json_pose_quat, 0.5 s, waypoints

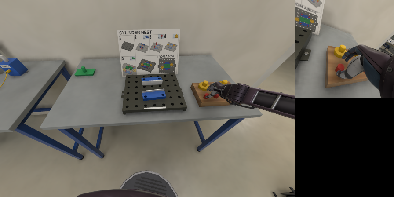R 595 -233 81, 24 23 -94, 95 -28 17, 39, tips 13 14 105, 20 65 105, 5 65 105, -8 34 56, -18 33 50. Base. Camera 127 13 519, 63 13 -76, 20 -98 0
{"arm": {"position": [0.595, -0.233, 0.081], "rotation": [0.020, -0.781, -0.601, -0.169], "gripper": 0.039, "thumb": [0.013, 0.014, 0.105], "index": [0.020, 0.065, 0.105], "middle": [0.005, 0.065, 0.105], "ring": [-0.008, 0.034, 0.056], "little": [-0.018, 0.033, 0.050]}, "base": [0.000, 0.000, 0.000]}

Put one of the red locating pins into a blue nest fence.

{"arm": {"position": [0.595, -0.232, 0.059], "gripper": 0.023, "thumb": [0.013, 0.021, 0.105], "index": [0.020, 0.055, 0.105], "middle": [0.005, 0.056, 0.105], "little": [-0.018, 0.033, 0.051]}}
